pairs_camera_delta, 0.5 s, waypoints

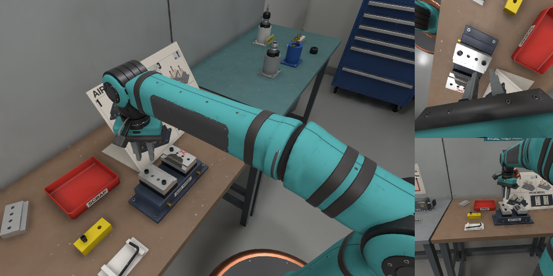R -170 48 701, -1 73 68, -100 1 -2, 24. Camera 1525, 0 -73 -68

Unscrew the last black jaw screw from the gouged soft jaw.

position x=+34 y=-28 z=+33 rotation rx=+0.0 ry=+52.7 rz=+48.9
